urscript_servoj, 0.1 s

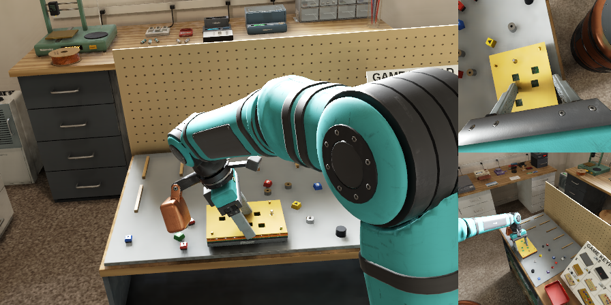R joints -2 13 104 -23 74 -56, 715 -56 786, -16 -39 -91, -92 38 0, 73. Base. Camera -30 287 1412, 81 -34 -49, -42 -91 -6
servoj([-0.0435, 0.2330, 1.8225, -0.4042, 1.2973, -0.9830])
rq_move(87)
set_base([0.000, 0.000, 0.0000])

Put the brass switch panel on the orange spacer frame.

servoj([-0.0440, 0.2328, 1.8262, -0.4073, 1.2875, -0.9771])
rq_move(110)
set_base([0.000, 0.000, 0.0001])
